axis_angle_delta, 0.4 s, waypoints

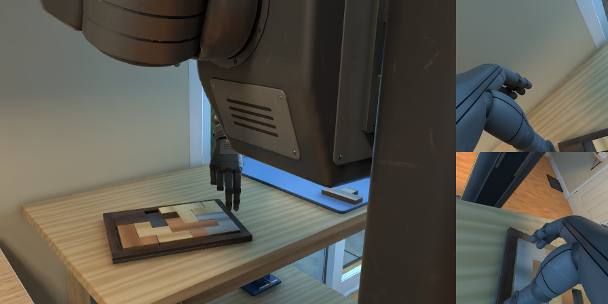R 403 -116 873, 0 0 -100, -80 60 0, 76, tips 12 -5 105, 20 83 105, 6 84 105, -9 34 55, -18 32 50. L 513 -25 1144, 0 0 -100, -100 0 0, 81, tips 13 10 103, 18 -89 104, 3 -90 105, -11 -90 102, -24 -88 86. Base. Camera -269 368 1204, 79 -55 -27, -57 -82 1

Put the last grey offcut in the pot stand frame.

right position: -1.2 -16.5 -0.4; rotation: 0.00 0.01 -1.00 23.6; gripper: 7.5; thumb: 0.0 0.0 0.0; index: 0.0 0.0 0.0; middle: 0.0 0.0 0.0; ring: 0.0 0.0 0.0; little: 0.0 0.0 0.0
left position: 0.0 0.0 0.0
base: 0.0 0.0 0.0
